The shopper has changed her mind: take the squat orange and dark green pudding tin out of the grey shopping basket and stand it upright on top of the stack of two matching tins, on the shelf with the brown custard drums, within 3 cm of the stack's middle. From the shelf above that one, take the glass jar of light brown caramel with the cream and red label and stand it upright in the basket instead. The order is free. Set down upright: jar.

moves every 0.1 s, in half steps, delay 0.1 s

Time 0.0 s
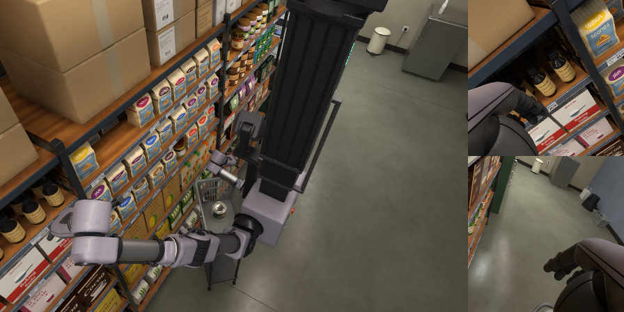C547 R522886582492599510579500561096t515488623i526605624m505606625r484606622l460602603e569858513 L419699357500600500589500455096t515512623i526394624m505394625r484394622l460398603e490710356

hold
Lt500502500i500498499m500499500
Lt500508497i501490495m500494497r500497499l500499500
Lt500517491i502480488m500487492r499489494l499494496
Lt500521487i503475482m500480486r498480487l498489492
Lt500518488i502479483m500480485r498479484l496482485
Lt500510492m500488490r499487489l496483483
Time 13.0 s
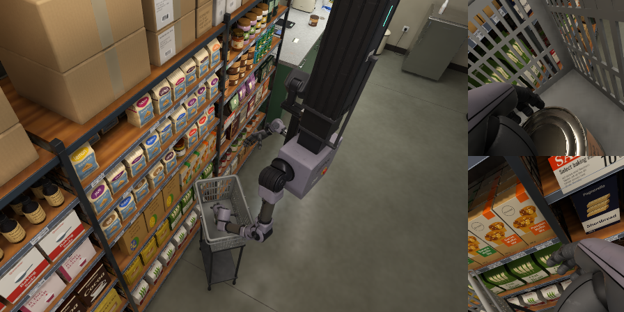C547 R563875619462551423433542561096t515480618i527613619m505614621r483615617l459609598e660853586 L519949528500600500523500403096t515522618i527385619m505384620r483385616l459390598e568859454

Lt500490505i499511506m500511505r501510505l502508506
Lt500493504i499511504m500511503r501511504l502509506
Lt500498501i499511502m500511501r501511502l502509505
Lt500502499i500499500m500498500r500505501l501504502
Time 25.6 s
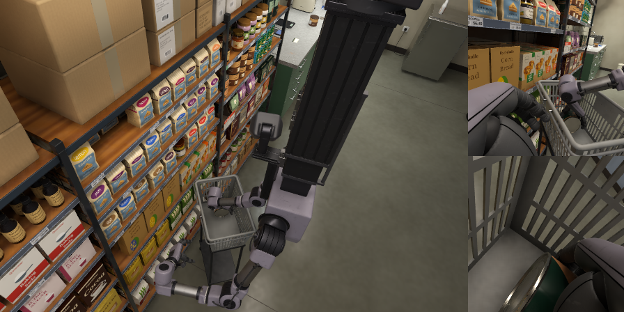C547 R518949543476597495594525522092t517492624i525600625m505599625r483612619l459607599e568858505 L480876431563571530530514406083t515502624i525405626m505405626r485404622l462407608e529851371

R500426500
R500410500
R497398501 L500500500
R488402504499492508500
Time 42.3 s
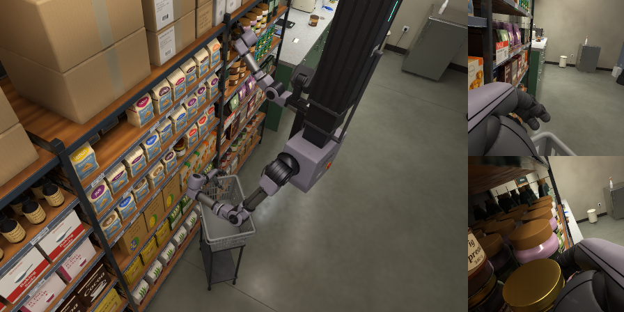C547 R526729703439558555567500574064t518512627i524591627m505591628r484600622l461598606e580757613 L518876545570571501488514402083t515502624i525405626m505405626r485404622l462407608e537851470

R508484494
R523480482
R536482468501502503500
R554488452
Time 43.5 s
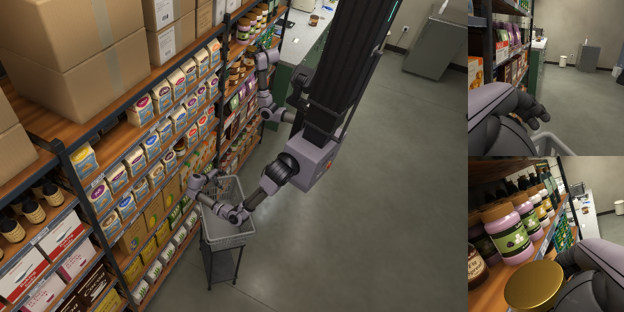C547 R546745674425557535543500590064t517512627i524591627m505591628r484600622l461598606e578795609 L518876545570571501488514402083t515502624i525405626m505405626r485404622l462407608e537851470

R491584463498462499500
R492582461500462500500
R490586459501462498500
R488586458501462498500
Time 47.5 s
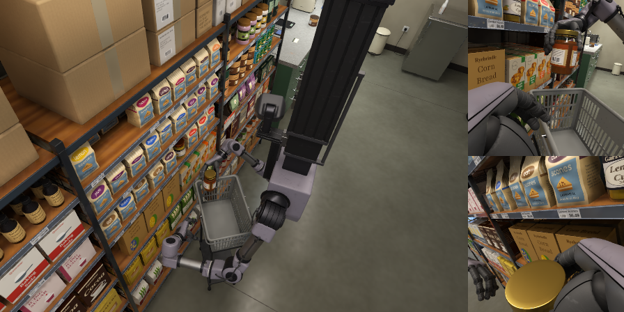C547 R495853521506558418400501493064t517512627i524591627m505591628r484600622l461598606e588859543 L483876451563571531531514406083t515502624i525405626m505405626r485404622l462407608e533851392

B502540544
B501529532
B501516518
hold
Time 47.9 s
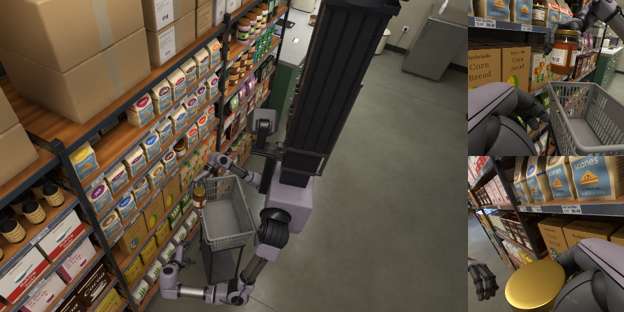C547 R486853499514557419401501483064t517512627i524591627m505591628r484600622l461598606e578859531 L481876428559572537540514409083t515502624i525405626m505405626r485404622l462407608e537851376

hold
hold
hold
hold
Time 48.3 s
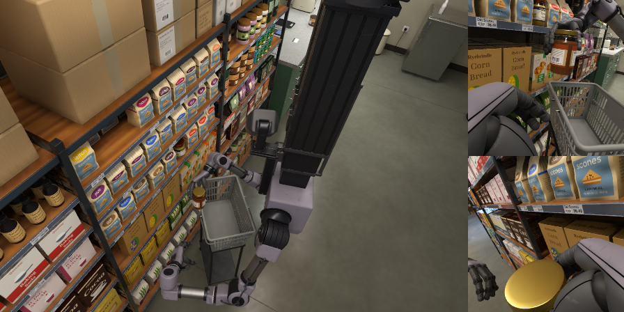C547 R486853499514558420401501483064t517512627i524591627m505591628r484600622l461598606e577859530 L481876428559571537540514409083t515502624i525405626m505405626r485404622l462407608e537851374

hold
hold
R518518497504492501500
R537542495508482502500
R555560493508476502500
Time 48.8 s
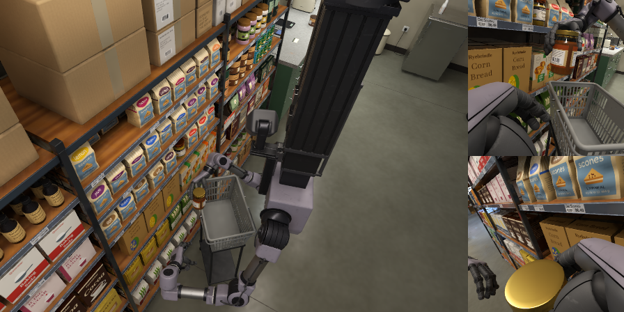C547 R487855499516559421402500481064t517512627i524591627m505591628r484600622l461598606e578859530 L481876428559571537540514409083t515502624i525405626m505405626r485404622l462407608e537851374

R563568493508472502500
R568572493506470502500
R565570494502472501500
R567572495500474500500
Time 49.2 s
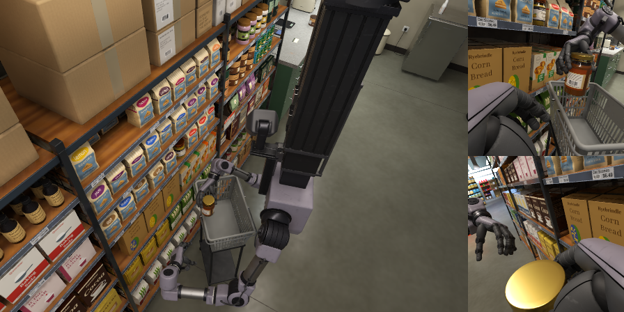C547 R503871497532563429409500459064t517512627i524591627m505591628r484600622l461598606e589859529 L481876428559571537540514409083t515502624i525405626m505405626r485404622l462407608e537851374

R567570495500474500500
R568572497502474501500
R566574498500474500500
R563576500500476500500
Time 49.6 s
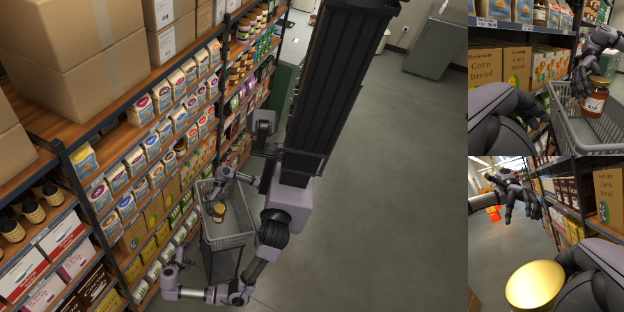C547 R518888496544564437418500442064t517512627i524591627m505591628r484600622l461598606e596859527 L481876428559571537540514409083t515502624i525405626m505405626r485404622l462407608e537851374

R559576500500480500500
R550582502500482500500
R541590503501484498500
R522596503
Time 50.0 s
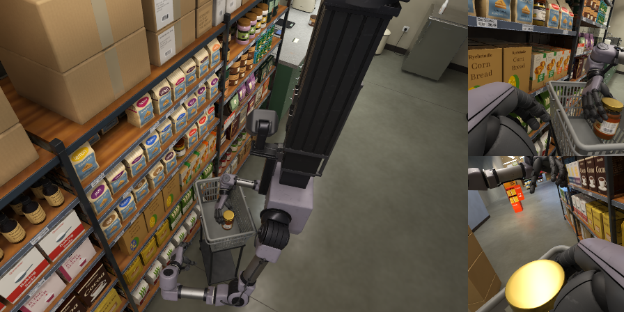C547 R530903496553563443427500432064t517512627i524591627m505591628r484600622l461598606e598859524 L481876428559571537540514409083t515502624i525405626m505405626r485404622l462407608e537851374

R504598501
R497594501
R497588501
R499578502
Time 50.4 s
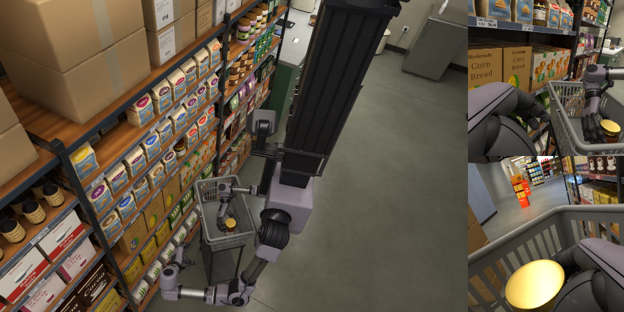C547 R533927497555562445429500429064t517512627i524591627m505591628r484600622l461598606e587860521 L481876428559571537540514409083t515502624i525405626m505405626r485404622l462407608e537851374

R499560502
R499546502
R497532501501500503500
R497526501
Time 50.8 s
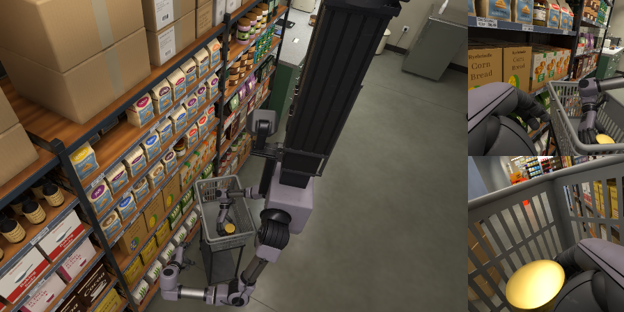C547 R533940497555562445429500429064t517512627i524591627m505591628r484600622l461598606e579860522 L481876428559571537540514409083t515502624i525405626m505405626r485404622l462407608e537851374

R497520501
R501516503
hold
hold
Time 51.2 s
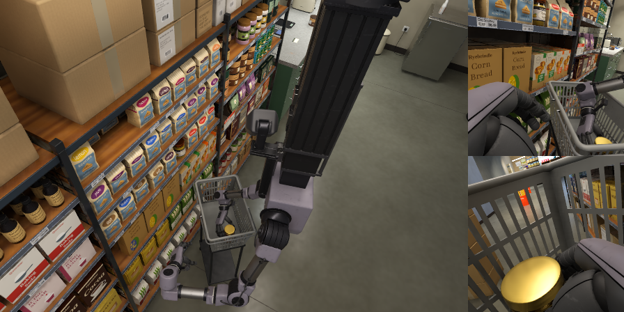C547 R532943497555563445429499429064t523512627i524591627m505591628r484600622l461598606e576860522 L481876428559571537540514409083t515502624i525405626m505405626r485404622l462407608e537851374

hold
R504510499t499512500i499493501m500496500
R504508499t499500500i500499500m500499500
R503496499t500499500i500501500m500501500r500501500
R503482499r500501500
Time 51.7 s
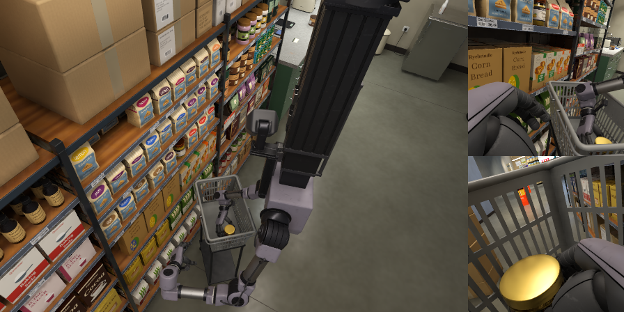C547 R532943497555563445429499429066t523510627i525592627m505591628r484600622l461598606e576860522 L481876428559571537540514409083t515502624i525405626m505405626r485404622l462407608e537851374

R502464501r500499500l500499500
R501450503i500499500r500499500
R500432500t500502500m500499500
R500418500i500499500
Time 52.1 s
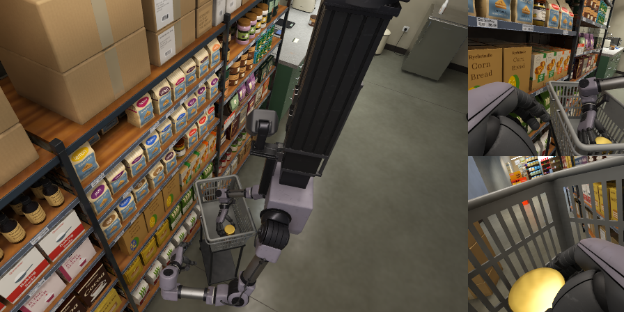C547 R532937497555563445429500429067t523510627i525592627m505593628r485599622l462596606e583860521 L481876428559571537540514409083t515502624i525405626m505405626r485404622l462407608e537851374

R500412500t497494499i500503499m500503499
R500406500t495489499i501505499m500506498
R500406500t494487498i501506499m500506498
R500404500t496490498i500505499m500504498
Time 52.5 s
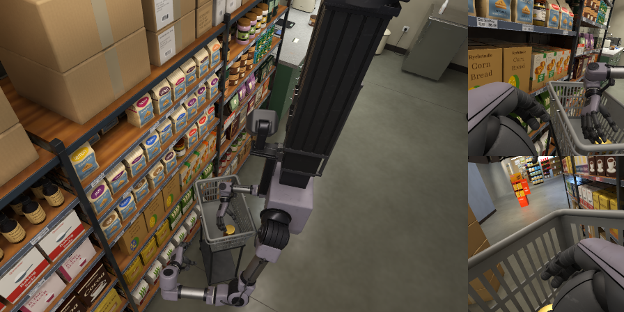C547 R532916497554564446429500429077t519504626i525595626m505596627r485599622l461597606e596859522 L481876428559571537540514409083t515502624i525405626m505405626r485404622l462407608e537851374

R500406500t497493499m500502499
R500414500t498496499m500502499
R500426500
R500444500
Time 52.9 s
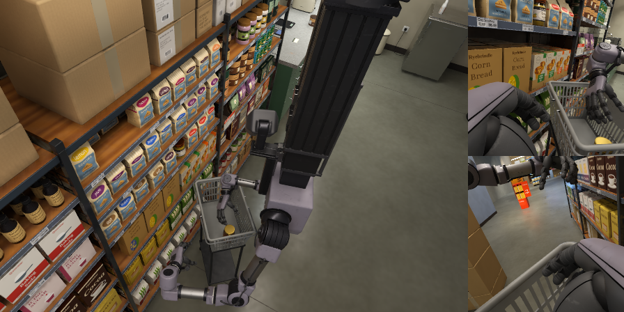C547 R532896497554564446429500429089t515495625i525599626m505599626r485599622l461597606e601858526 L481876428559571537540514409083t515502624i525405626m505405626r485404622l462407608e537851374

R500470500
Rt500499500
hold
hold
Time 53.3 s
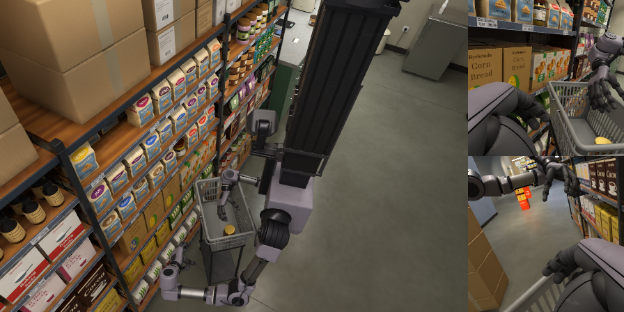C547 R532891497555563445429500429090t515494625i525599626m505600625r485599622l461597606e601858528 L481876428559571537540514409083t515502624i525405626m505405626r485404622l462407608e537851374

hold
hold
R499500502
hold
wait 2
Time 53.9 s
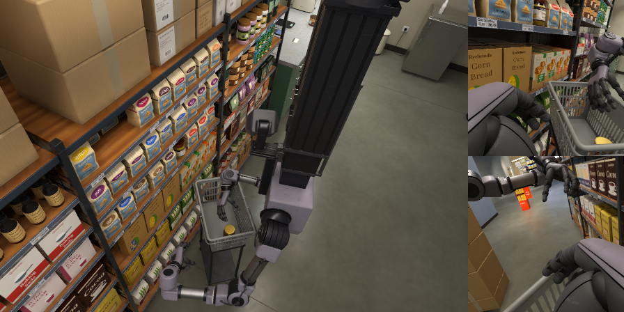C547 R532891497555563445429500429090t515494625i525599626m505600625r485599622l461597606e601858528 L481876428559571537540514409083t515502624i525405626m505405626r485404622l462407608e537851374

hold
hold
hold
hold
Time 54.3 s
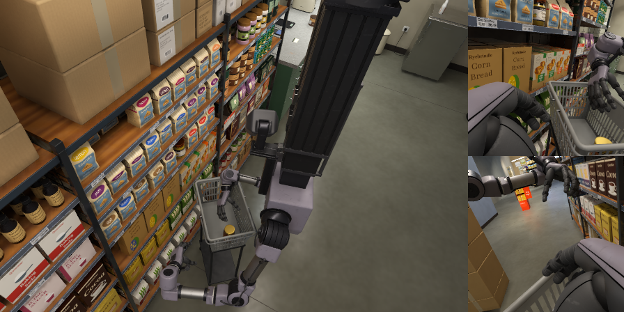C547 R532891497555563445429500429090t515494625i525599626m505600625r485599622l461597606e601858528 L481876428559571537540514409083t515502624i525405626m505405626r485404622l462407608e537851374

hold
hold
hold
hold
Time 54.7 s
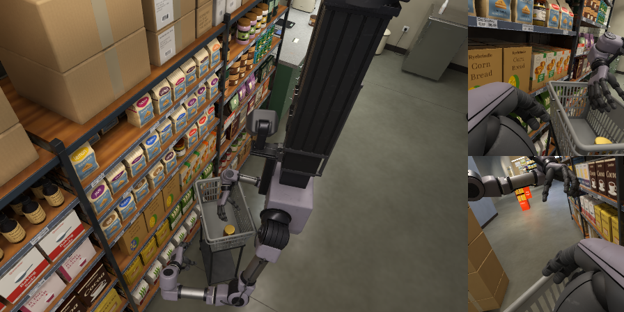C547 R532891497555563445429500429090t515494625i525599626m505600625r485599622l461597606e601858528 L481876428559571537540514409083t515502624i525405626m505405626r485404622l462407608e537851374

done
